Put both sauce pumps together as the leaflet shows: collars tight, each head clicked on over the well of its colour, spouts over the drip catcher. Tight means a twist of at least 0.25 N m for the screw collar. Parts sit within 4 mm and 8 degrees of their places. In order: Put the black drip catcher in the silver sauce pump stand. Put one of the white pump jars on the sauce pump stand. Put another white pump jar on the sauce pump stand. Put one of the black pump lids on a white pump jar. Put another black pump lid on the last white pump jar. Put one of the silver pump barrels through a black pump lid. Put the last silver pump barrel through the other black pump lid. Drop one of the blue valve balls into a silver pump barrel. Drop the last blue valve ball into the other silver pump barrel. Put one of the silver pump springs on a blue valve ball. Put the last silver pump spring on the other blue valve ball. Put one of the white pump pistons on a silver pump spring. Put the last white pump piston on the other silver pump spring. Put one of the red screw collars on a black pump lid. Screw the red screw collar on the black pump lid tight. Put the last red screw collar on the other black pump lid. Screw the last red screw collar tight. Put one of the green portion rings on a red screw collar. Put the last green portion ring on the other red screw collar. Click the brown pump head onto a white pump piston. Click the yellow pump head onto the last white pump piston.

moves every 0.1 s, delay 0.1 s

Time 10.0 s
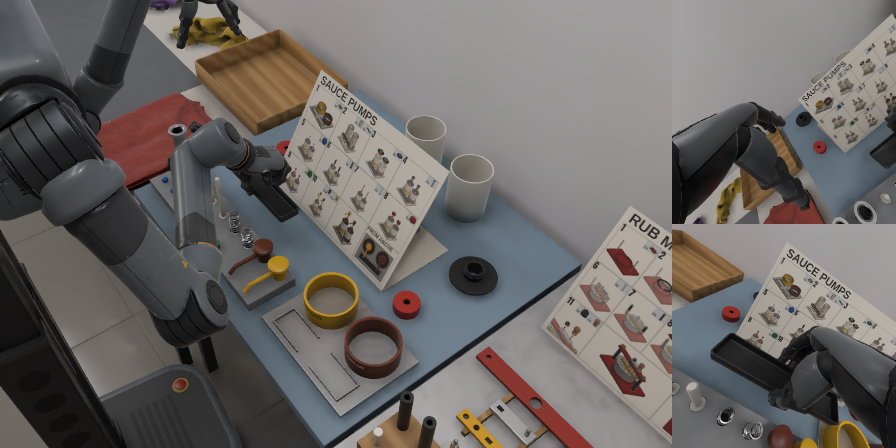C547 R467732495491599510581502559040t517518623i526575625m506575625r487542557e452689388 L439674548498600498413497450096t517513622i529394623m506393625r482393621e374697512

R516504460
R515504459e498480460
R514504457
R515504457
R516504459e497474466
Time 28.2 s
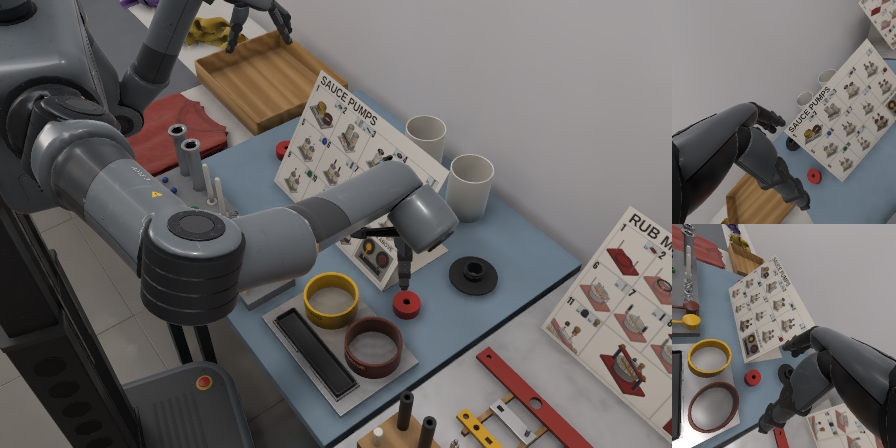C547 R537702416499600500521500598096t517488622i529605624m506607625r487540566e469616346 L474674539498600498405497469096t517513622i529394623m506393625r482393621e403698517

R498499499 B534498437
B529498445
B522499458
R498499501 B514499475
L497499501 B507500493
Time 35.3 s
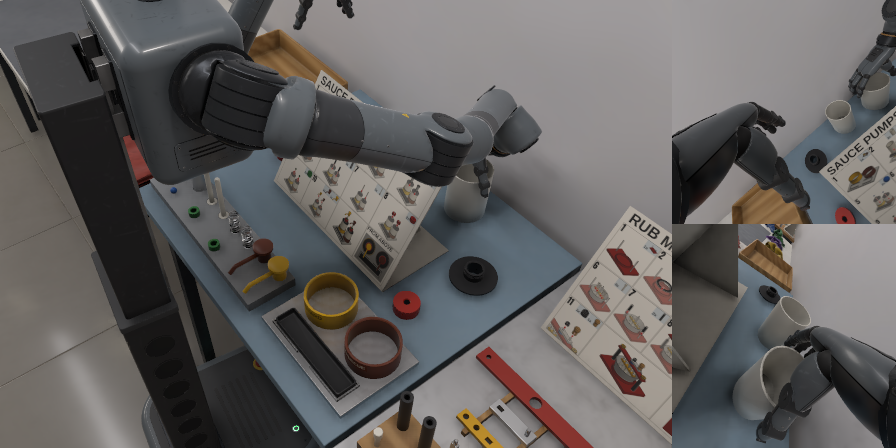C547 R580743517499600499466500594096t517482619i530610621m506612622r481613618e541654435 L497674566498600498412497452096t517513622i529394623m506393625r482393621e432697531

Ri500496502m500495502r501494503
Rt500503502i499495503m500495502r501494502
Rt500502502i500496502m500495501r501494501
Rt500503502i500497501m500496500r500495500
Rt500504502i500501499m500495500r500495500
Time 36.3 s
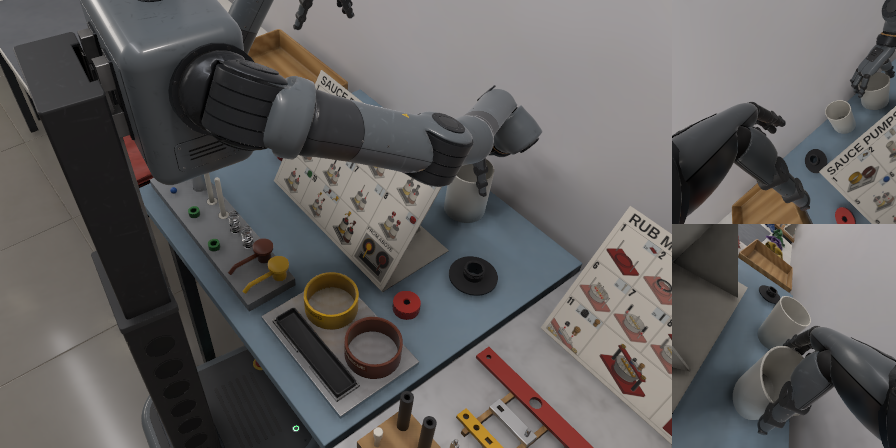C547 R580743517499600499466500594096t517486621i529608623m506601624r483598621e542654435 L497674566498600498412497452096t517513622i529394623m506393625r482393621e432697531

Rt501542505i499481504m500488500
Ri499481504
Rt502539503i499478505m500484500r500497500
Rm500484499
Ri499479504r500497500
hold
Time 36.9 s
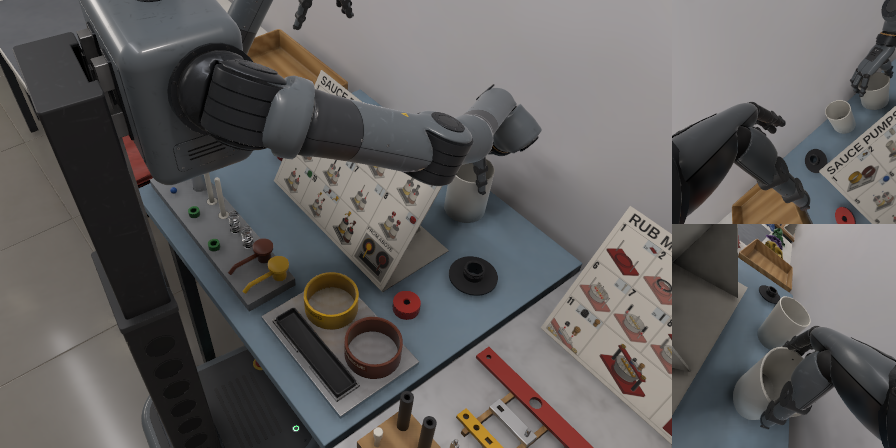C547 R580743517499600499467501594092t516492623i529602625m506599625r483596621e542653435 L497674566498600498412497452096t517513622i529394623m506393625r482393621e432697531

hold
R500495501e503495499
R500488501
R500479501
R499473499
R499469499
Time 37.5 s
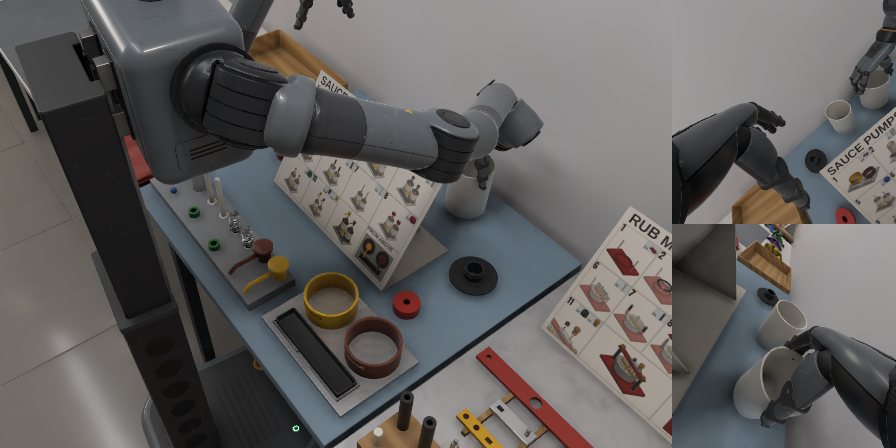C547 R580737517499600499466500594091t516493623i529601625m506600625r483596621e544648431 L498674566498600498412497452096t517513622i529394623m506393625r482393621e432697531

R500471499t504537502i499482503m500483499e507482490
R500477500
R500483501
R499491501
hold
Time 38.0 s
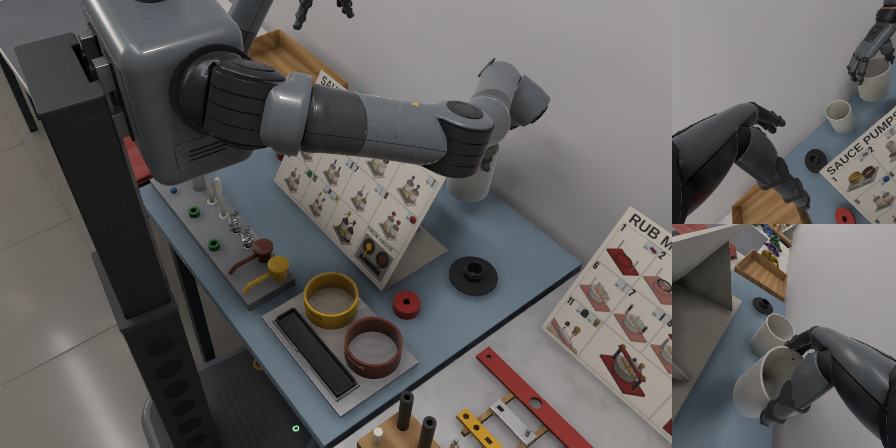C547 R580725517499600499466500594090t517494624i529601625m506600624r483596621e547642427 L497674566498600498412497452096t517513622i529394623m506393625r482393621e432698531

Rt502535502i499483503m499482499
hold
R501500498
R504499492
R509499483
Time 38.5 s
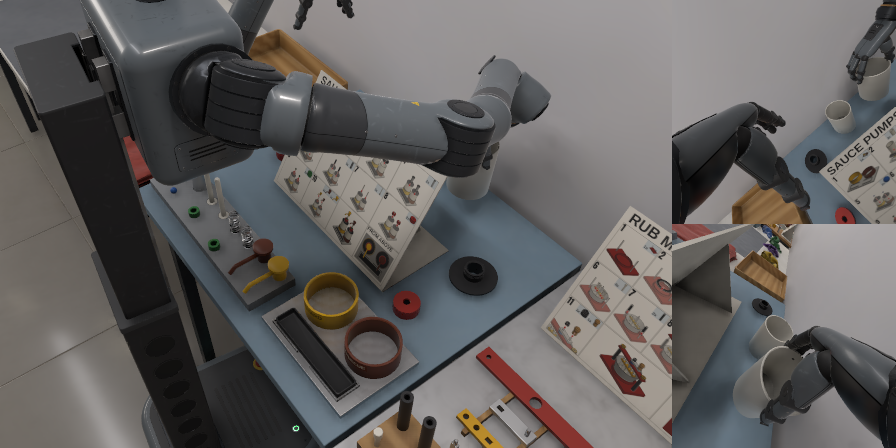C547 R580724517499600499466500594090t517494624i529601625m506600624r483596621e547642426 L497674566498600498412497452096t517513622i529394623m506393625r482393621e432698531

R513499471
R516499462e500497477
R516499458
R516499458
R516500457
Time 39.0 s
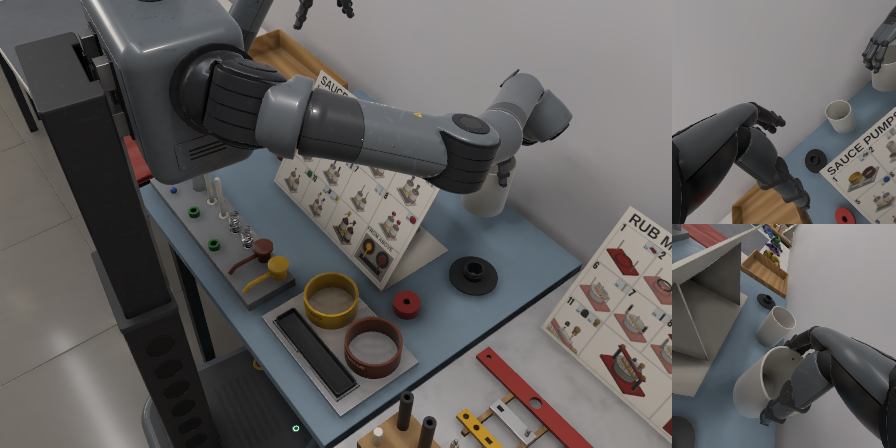C547 R588724499499600500466500594090t517494624i529601625m506600624r483596621e546641414 L497674566498600498412497452096t517513622i529394623m506393625r482393621e432698531

R517500457i499483503m499481500e498497480
R518500458
R517499459
R510498458500500501500
R502497457t502534502i500483503e494492475
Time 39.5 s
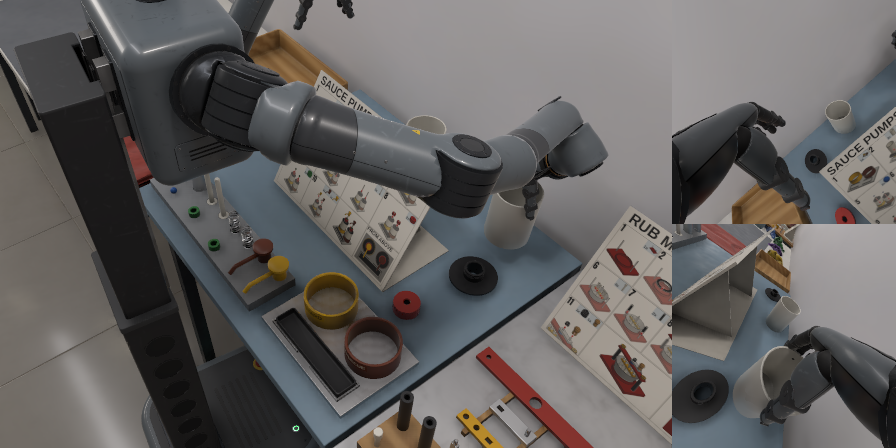C547 R596724478499600500466500594090t517494624i529601625m506600625r483596621e545641406 L497674566498600498412497452096t517513622i529394623m506393625r482393621e432698531

R490498458500496500500i500483503
R479498462500493500500i500483503
R469499468500492500500i500484503
R464499474499492500500t501534502i500484503
R460501477499492501500i500484503e486484473
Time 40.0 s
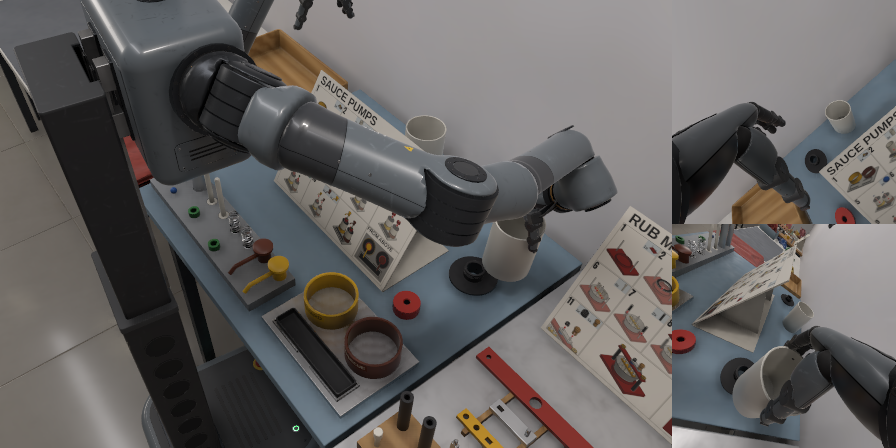C547 R587723456499600500457500590090t517494624i529601625m506600625r483596621e538634386 L497674566498600498412497452096t517513622i529394623m506393625r482393621e432698531

R460501478500492501500i500484503
R460501478500492501500i500484503
R461501478500493501500t502534502i500484503
R461501478500493500500i500484504m499481500
R460501479500493500500i500484504m499481500
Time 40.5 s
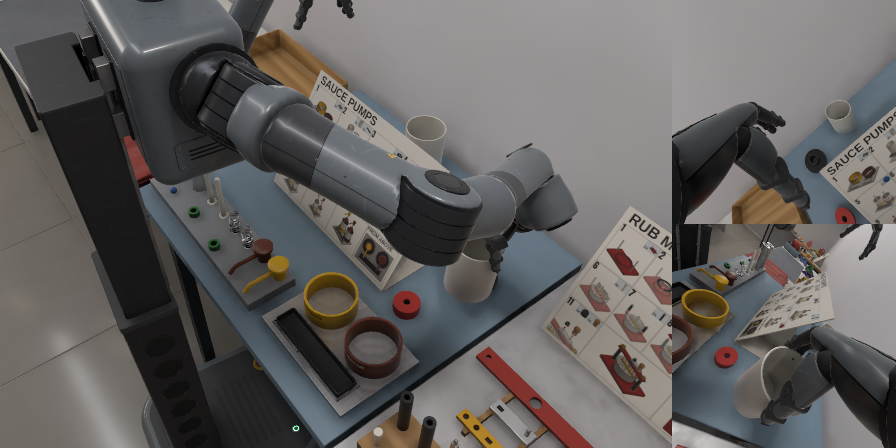C547 R566724444499600499445500584090t516494624i529601625m506600625r483596621e529626374 L497674566498600498412497452096t517513622i529394623m506393625r482393621e432698531

R459501481500492501500i500482504m499481500
R458500483500492501500i500480504m499481500
R459500487500492501500i500481504m499482500
R462499493500493500500t503534503i500481504m499482500
R464499498500494500500i500482503m499482499
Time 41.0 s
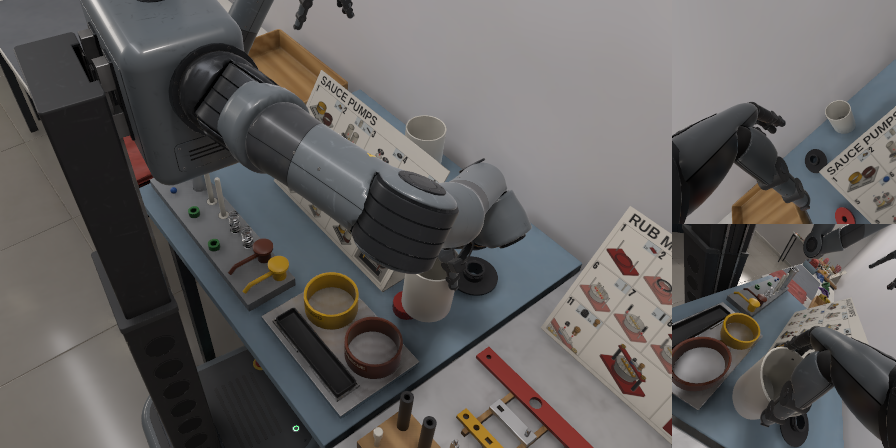C547 R545725435499600500434500575091t516494624i529602625m506600625r483596621e521618367 L497674566498600498412497452096t517513622i529394623m506393625r482393621e432698531

R465500501499495501500i500482504m499482500
R466501504500495501500i500483504m499482500
R467501507500495501500i500483503m499482499
R468501508500495500500i500481504m499483500
R468501509500495500500i500482504m499483499
